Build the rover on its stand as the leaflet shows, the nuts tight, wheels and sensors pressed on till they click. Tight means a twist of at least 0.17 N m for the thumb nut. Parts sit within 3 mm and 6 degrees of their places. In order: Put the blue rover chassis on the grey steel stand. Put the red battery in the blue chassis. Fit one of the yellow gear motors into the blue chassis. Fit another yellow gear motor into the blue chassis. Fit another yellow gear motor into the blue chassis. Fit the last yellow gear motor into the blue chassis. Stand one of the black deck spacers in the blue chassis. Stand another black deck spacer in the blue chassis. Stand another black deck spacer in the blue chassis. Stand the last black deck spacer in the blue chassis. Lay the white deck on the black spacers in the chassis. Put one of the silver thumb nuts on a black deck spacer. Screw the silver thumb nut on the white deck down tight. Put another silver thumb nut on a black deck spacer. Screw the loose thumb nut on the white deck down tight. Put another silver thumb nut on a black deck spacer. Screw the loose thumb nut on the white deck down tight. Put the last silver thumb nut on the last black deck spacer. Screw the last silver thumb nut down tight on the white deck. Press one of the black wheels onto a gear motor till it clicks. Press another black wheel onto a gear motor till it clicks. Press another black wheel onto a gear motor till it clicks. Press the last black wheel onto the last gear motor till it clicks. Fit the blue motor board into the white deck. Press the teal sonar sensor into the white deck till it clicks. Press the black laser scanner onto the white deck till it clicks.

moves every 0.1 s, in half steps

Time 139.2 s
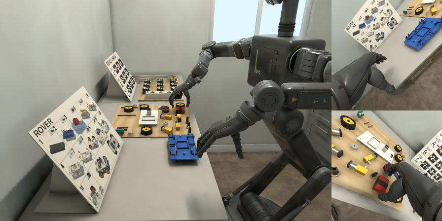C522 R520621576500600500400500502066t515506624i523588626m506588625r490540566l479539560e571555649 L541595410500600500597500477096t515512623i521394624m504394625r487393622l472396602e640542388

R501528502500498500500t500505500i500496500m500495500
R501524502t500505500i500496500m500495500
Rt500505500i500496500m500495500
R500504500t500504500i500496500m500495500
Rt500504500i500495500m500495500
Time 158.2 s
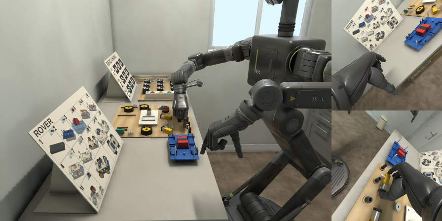C522 R522622526503600501500501400037t515512624i515584626m506545562r490543556l478542551e546567621 L541595411503600499598497480066t515510624i515402626m506457575r490460567l478461560e638541388

R492442483505548464500e481472485 L464480565487450460500t500487501i500511500
R491442479503558455500e488482491 L456480574486440453500i500511500e343464522
R492444473498562451500e486482485 L456482577491434446500i500512500e329458541
R494450472495562451500 L461484573494432444500t500497498i500511500
R495454471489562453500 L466486567503432445500t500492499i500511500
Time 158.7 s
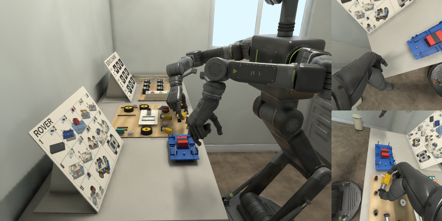C522 R521609520538592491456510411037t515512624i515584626m506545562r490543556l478542551e543562618 L533591428543590504586458530042t515496625i515422626m506457574r490460566l478461560e602534395

R498456471483564455500 L469486564508434445500t500489500i500505500
R501460472477564457500 L472488562517434447500t500488500i500505500
R502464473474562460500 L474490561522436450500t500489500
R501466472469562460500e520510525 L474492558529434452500t500499500i500502500
R502466470465562464500e520510525 L477492558534434459500t500491498i501512497m500500499r500499499l501500499
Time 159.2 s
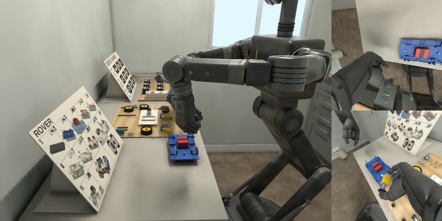C522 R521599512553571454423517438037t515512624i515584626m506545562r490543556l478542551e546564622 L527588443564564542538426555023t515481624i515429626m506457574r490460566l478461560e578535411

R506468468461564469500e523524520 L478494560539434462500t500499500i500501500m500499500r500499500l501500500
R510470464459562473500e534564512 L480494563543434467500t499496500
R512470460457560477500e549612488 L484492565545438473500t500491499i500506499m500500499r500500499l500500499
R511472459455558481500e560642464 L486494567546438477500t500498500i499498500m500500501r500501500l500499500
R507472454453560488500 L489496564543446484500m500500501l500499500e528540474
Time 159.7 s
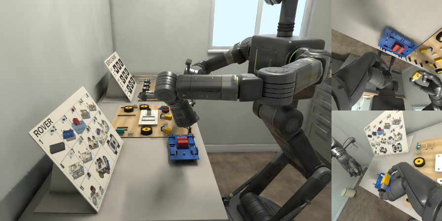C522 R521591501531537412406524477037t515512624i515584626m506545562r490543556l478542551e556583622 L520585461541523588486406531012t515474624i516436625m506456573r490460565l479461559e576545412

R505472451454560493500 L494496560537454489500m500500501r500500501l500500501
R505476451456556496500 L499496541524470494500
R503482455463548498500 L500498520512484499500i500499500
R501490469476532501500 L501498504
R499498486488516501500
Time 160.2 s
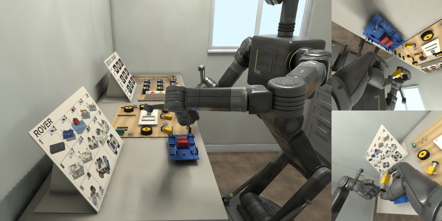C522 R521584489488501401404526512037t515512624i515584626m506545562r490543556l478542551e577614597 L518583471515500599474403503018t515476624i515430625m506456575r490460566l479461560e581550408

hold
R500500503500502500500
R501498502
hold
hold
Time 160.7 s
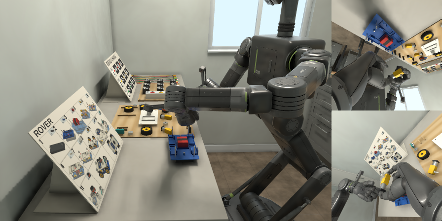C522 R520584488485500401404526514037t515512624i515584626m506545562r490543556l478542551e579615595 L518584471515500599474403504018t515476624i515430625m506456574r490460566l479461560e581550408

hold
R504498502 L504498502
hold
hold
L502496503
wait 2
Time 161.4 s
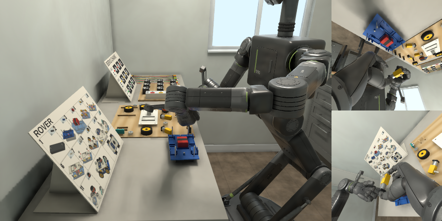C522 R520584488485500401404526514037t515512624i515584626m506545562r490543556l478542551e579615595 L518583471515500599474403504018t515476624i515430625m506456574r490460566l479461560e582550408

L504500522503500500500
L506502541
L506502551504500499500
R502496503 L504498548t500498500i500502500
L506496541t500496500i500504500
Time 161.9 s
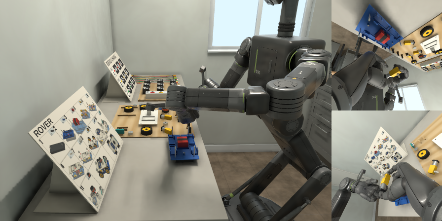C522 R520584488485500401404526514037t515512624i515584626m506545562r490543556l478542551e579615595 L519584479514497599474403501018t515476624i515430625m506456574r490460566l479461560e581552409

L507496532t500496500i500504500
L505498519t500496500i500505500
L503498510t500497500i500505500
Lt500497500i500505500
Lt500497500i500505500
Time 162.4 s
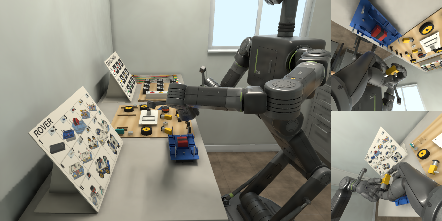C522 R520584488485500401404526514037t515512624i515584626m506545562r490543556l478542551e579615595 L519584484515497599474403501009t515470624i515437626m506456574r490460566l479461560e580552409

Lt500497500i501505500
Lt499500500i500502499
Lt500496499i501506498m500500499r500500499l500500499
Rt500505500i500495500 Lt501491498i502510497m500500497r500500497l500500497
Rt499500500i499500500 Lt501490497l501500497
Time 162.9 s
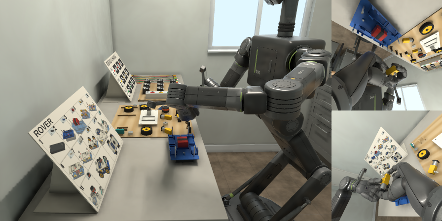C522 R520584488485500401404526514038t515512624i515584626m506545562r490543556l478542551e579615595 L519584484515497599474403501007t515469624i516439625m506456573r490460565l479461559e580552409

R502498503t500499500i500501500 Lt501490497i501510497m500500497r500500497
Rt500498500i500501500 Lm500500497r500500497l501499497
Rt500498500i500502500 Li501511497m500500497
Rt500497500i500503500 Lm500500497r500500497l500500498
Rt500493500i500506500m500499504r500498504l500499502 Lm500500497r500500497l500500498
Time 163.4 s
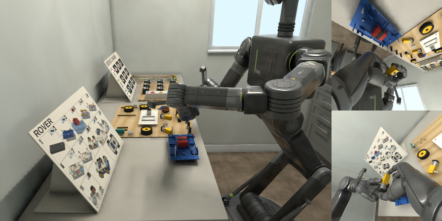C522 R520584488485500401404526514041t515509624i514587626m506545562r490543556l478542551e579615595 L519584484514497599474403501006t515469624i515439626m506456569r491460561l479460555e580552409

Ri500504500m500499506r500499503l501497503
Rm500500507r500498507l501498505 Lm500500497r499499497l500499498
R502498506m500500506r500500504l500499503 L502498499
R505498529m500500505r500500504l500500502 L499498483m500500497l500499498
R509498554502498499500t500502500i500499500m500500504r500499504l500500504e504484560 L497500467498502501500
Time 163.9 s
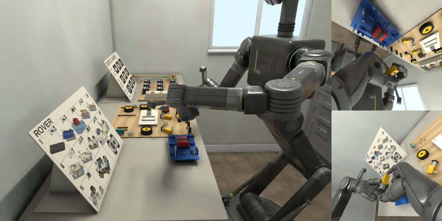C522 R520584489485500401404526514050t515503624i514591626m506544571r490541562l478539556e580615597 L519584483515497599474403501006t515469624i515440626m506456565r490459557l479459552e580552409

R504496568507494500500t500508500i500493500l501500503e486464587 L499502476487514503500m500499498r500498499l500499499
R498496567514484499500t500511500i500489500 L502506496472528506500
R483506569527470499500t500511500i500489500 L504512512461542512500
R471520573541456501500t500510500i500489500 L504522515455548517500e446458552
R463526574548452503500t500509500i500489500 L504524515455550520500e452458552
